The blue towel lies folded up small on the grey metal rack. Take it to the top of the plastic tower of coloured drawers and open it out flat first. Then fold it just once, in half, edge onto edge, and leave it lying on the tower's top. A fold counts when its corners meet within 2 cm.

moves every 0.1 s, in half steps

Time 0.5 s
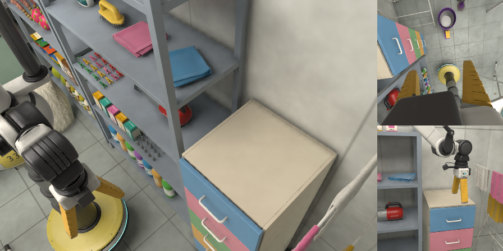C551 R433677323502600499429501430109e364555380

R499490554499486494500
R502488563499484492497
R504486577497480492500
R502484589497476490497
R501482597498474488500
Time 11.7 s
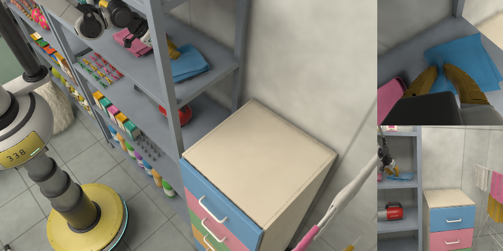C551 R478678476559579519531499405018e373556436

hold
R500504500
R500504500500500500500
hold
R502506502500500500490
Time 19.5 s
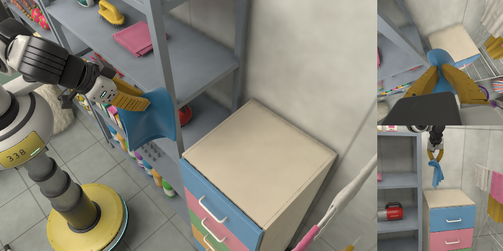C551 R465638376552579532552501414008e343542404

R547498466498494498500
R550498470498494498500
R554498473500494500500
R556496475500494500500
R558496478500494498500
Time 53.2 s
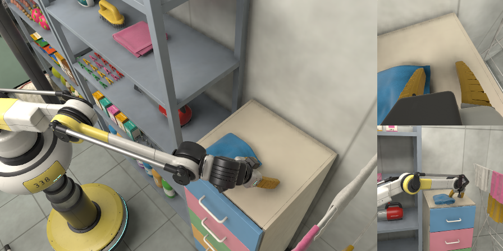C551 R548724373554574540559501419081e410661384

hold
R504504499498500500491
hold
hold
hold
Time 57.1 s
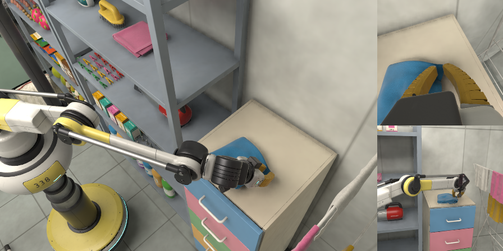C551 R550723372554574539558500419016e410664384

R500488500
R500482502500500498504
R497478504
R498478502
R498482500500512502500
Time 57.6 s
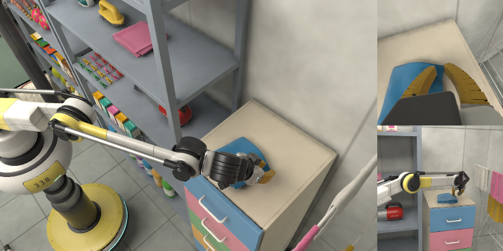C551 R549719372555574539558500418022e410660384

R500486500499524506504
R498488502497530506500
R498490500497532506500
R498492498497532506500
R498492500497532508504
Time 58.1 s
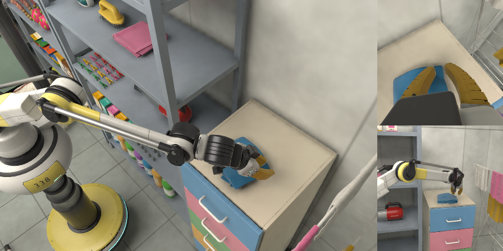C551 R549716372559577524536501407027e407645389

R496492499497532508500
R496494499497532506500
R496496499497532506500
R498496500497532508504
R500498500497532508500
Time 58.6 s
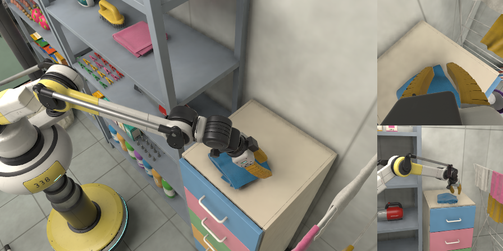C551 R548715372558582503504501400036e405639395

R500498500499530506500
R498500500499530504500
R498500500502532502500
R497502504502532502500
R498502502502532502505
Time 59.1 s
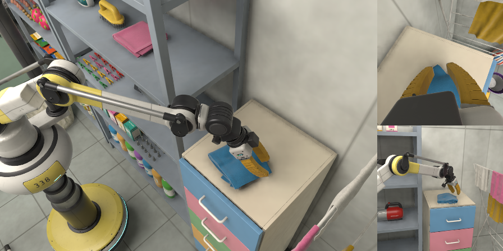C551 R548715372554583488475502403036e406638399

R498504500502532502500
R498504500502532502503
R498504500502532502500
R498504502502532502504
R498506502502532502500
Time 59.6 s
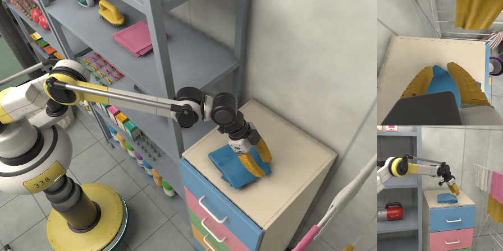C551 R547716372547585475448503415040e408641403

R498508500502530502500
R498508500502528502500
R498506502502524502500
R498506502502522502500
R498506500500518502500
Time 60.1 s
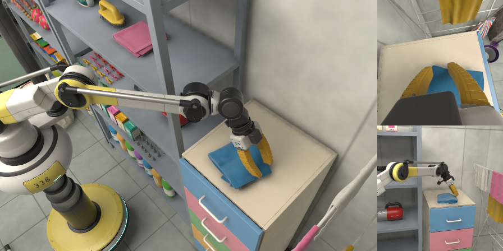C551 R546717372538586467429504429041e411649405

R498506500500512500504
R500504500500508500500
hold
hold
R500500502500500500496
hold
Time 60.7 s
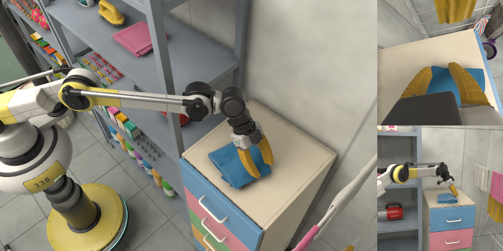C551 R546718372536586465426504433045e412652406

hold
R500500500500500500506
hold
R500500500500500500514
hold
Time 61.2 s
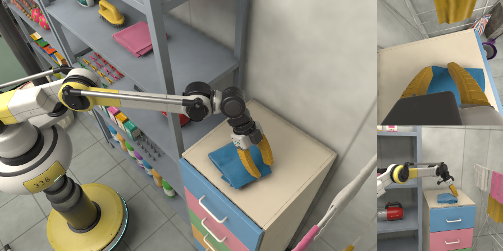C551 R546718372536586465426504433042e412652406

hold
R500502500
R500506502500500500485
R500510500
R502514500
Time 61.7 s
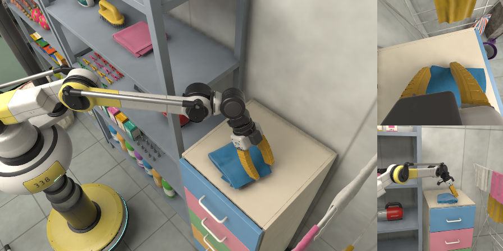C551 R546720372536586465426504433045e413652406

R502514500
R500512500
R500510500
R500510500
R500512500
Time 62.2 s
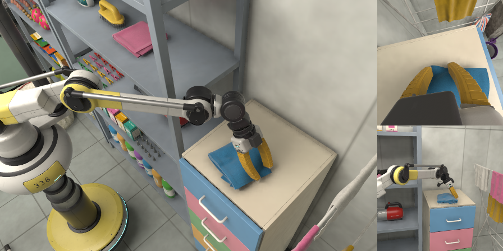C551 R546723372536586465426504433042e413654406

R500512500
R502510500
R502512498
R500514498
R500514498
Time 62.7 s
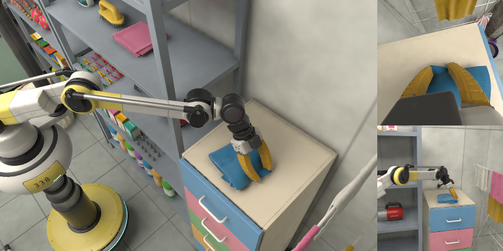C551 R547725372536586465426504433042e413655406

R502500500
hold
hold
hold
R500502498
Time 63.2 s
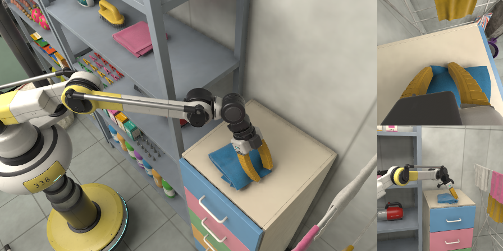C551 R547725372536586465426504433042e413655406

hold
R499502496
R499502492
R498502488
R498502484
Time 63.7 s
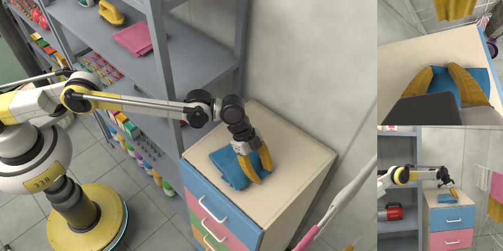C551 R546725370536586465426504433042e413655405

R498500484
R498502484
R498502484
R500500486
R500500488
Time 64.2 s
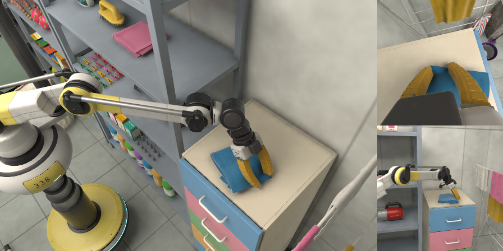C551 R546724367536586465426504433042e413655404

hold
hold
hold
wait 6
R500504500
hold
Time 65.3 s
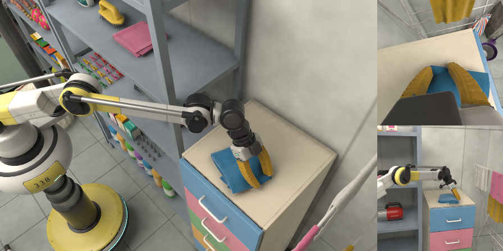C551 R546725366536586465426504433042e413654403

hold
hold
R502504500
R500504500500500500492
hold
hold
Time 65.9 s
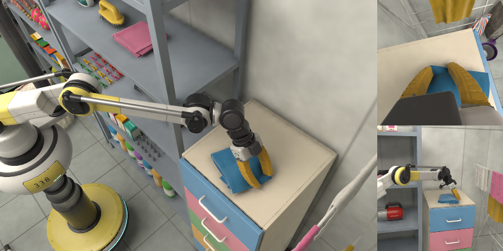C551 R546725366536586465426504433042e413654403

R502504498
hold
hold
R500504500500500500495
hold
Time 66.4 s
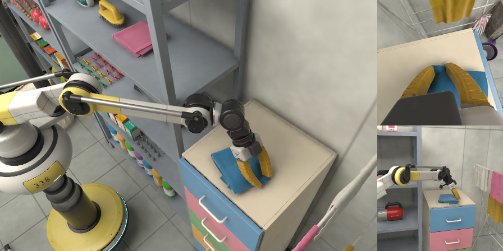C551 R546725366536586465426504433031e413654403

hold
hold
R502506500500500500493
hold
R502504500
hold
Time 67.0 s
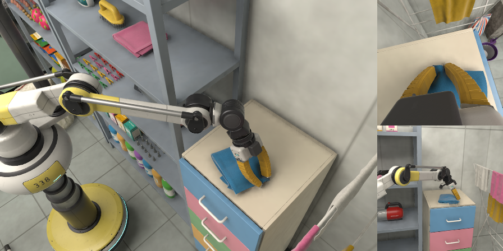C551 R546725366536586465426504433024e413655403

R500504498500500502495
hold
R502504500500500500500
R502504500
R500504500500500500493
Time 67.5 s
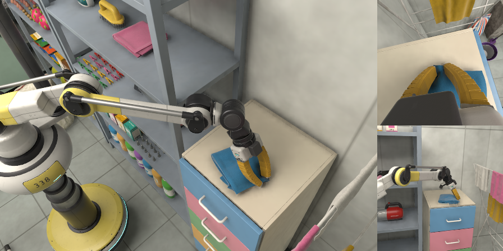C551 R546725366536586465426504433020e413655403

hold
R500504498
hold
R502506500500500500495
hold
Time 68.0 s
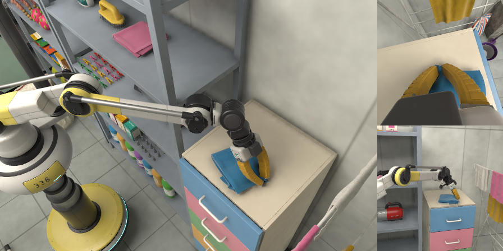C551 R546725366536586465426504433010e413655403

hold
hold
R500504498500500500496
hold
hold
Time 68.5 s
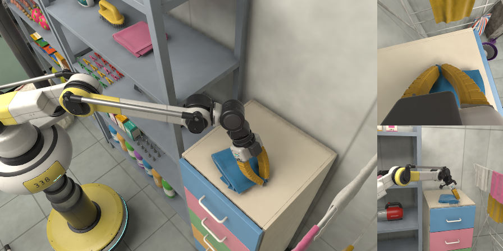C551 R546725366536586465426504433005e413655403

hold
R502504500
hold
hold
R500506498
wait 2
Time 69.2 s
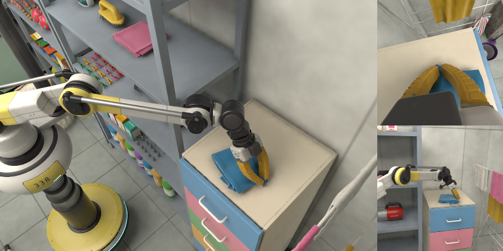C551 R546725366536586465426504433005e413655403

R502504500
hold
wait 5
R500506500
hold
hold
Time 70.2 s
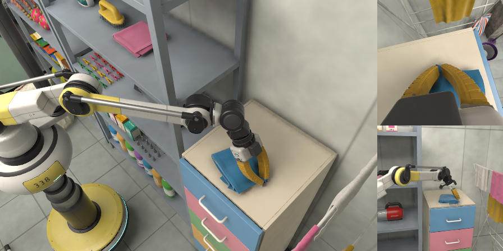C551 R546725366536586465426504433005e413655403

R502504498
hold
hold
hold
hold
R502506500
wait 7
R502504498
hold
hold
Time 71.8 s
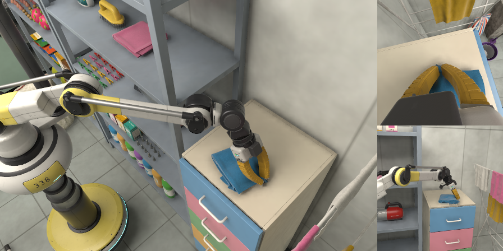C551 R546725366536586465426504433005e413655403

R500506500
hold
hold
hold
R502504500
hold
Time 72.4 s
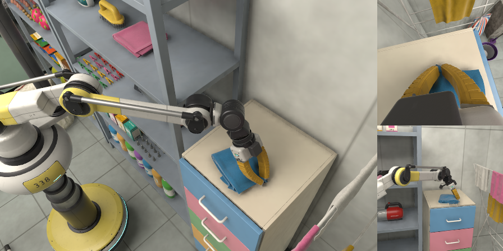C551 R546725366536586465426504433005e413655403

hold
hold
hold
hold
hold
hold
hold
hold
hold
hold
R502506498
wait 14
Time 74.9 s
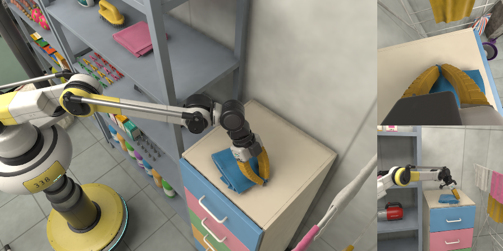C551 R546725366536586465426504433005e413655403

R500498500
R498496500
R496490499
R496482499502500500500
R494476501
